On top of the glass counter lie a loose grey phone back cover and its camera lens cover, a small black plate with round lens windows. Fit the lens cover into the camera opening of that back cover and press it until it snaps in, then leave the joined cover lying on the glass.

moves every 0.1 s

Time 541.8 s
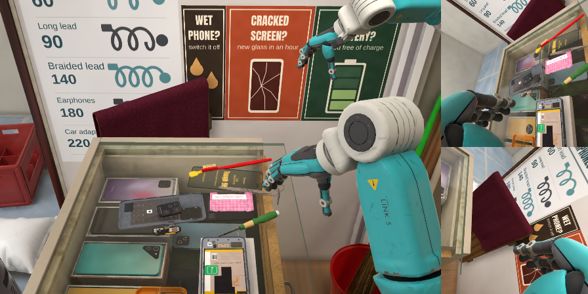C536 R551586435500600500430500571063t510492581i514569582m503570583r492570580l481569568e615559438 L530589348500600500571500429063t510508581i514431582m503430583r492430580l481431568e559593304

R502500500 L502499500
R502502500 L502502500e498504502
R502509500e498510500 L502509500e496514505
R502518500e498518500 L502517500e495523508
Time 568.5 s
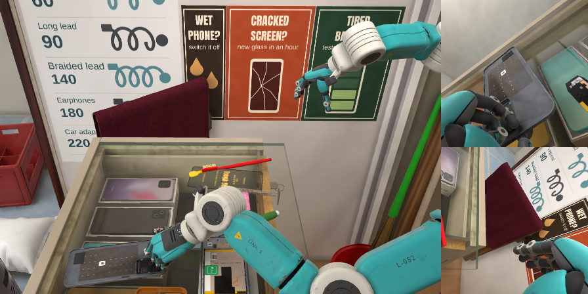C536 R551604435500600500430500571063t510492581i514569582m503570583r492570580l481569568e615576439 L480641366487596523595505530005t511480572i511458573m504471548r493473544l485474539e546622333

hold
Li501505500
Lt500497500i501505500
Lt500497500i501505500
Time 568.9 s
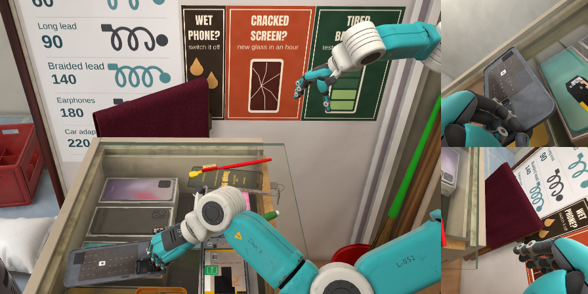C536 R551604435500600500430500571063t510492581i514569582m503570583r492570580l481569568e615576439 L480641366487596523595505530000t511475572i512464573m504471548r493473544l485474539e546622333

Li500503499
Lt500496499i500502499
Lt501498498i501503498
Lt501495496i501507495m500500499r500500498l501500499
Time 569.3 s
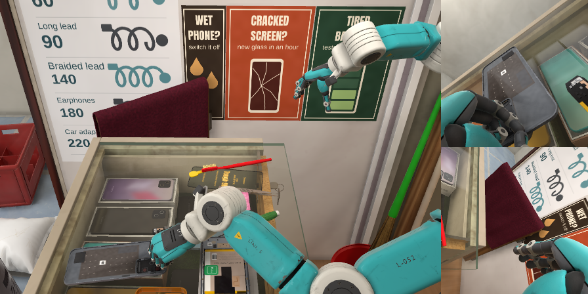C536 R551604435500600500430500571063t510492581i514569582m503570583r492570580l481569568e615576439 L480641366487596523595505530000t511473572i513466573m504471549r493473544l485474539e546622333

Lt501494496i501508495m500500498l501500498
Lt501492496i501508495
Lt500494497i500506496m500500498r500500498l501500498
L502497500t500496498i500504497m500500498
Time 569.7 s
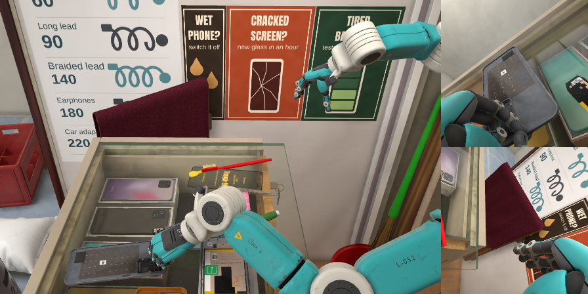C536 R551604435500600500430500571063t510492581i514569582m503570583r492570580l481569568e615576439 L480641366487596523595505530000t511474572i512467573m504471546r493474541l486474537e546622333

L502494500t501496498m500500498r500500498l500500498
L502494500500501500500m500500498
L502494500r500499499l500499499
L502496500500502500500
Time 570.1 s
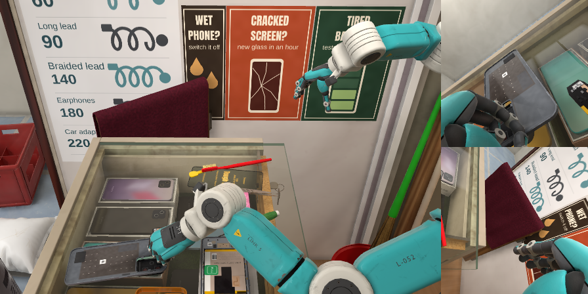C536 R551604435500600500430500571063t510492581i514569582m503570583r492570580l481569568e615576439 L480639366488596523596505529000t511474572i512467573m505471544r494473539l486474535e546621334

L502499500
L502501500
L502502500500501500500
hold
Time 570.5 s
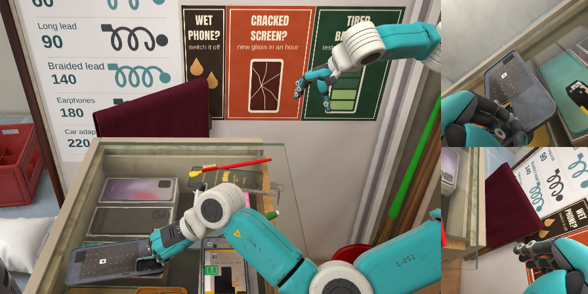C536 R551604435500600500430500571063t510492581i514569582m503570583r492570580l481569568e615576439 L480639367488596524596505527000t511474572i512467573m505471544r494473539l486473535e546621334

L502500500
hold
hold
L502500499
L501500499
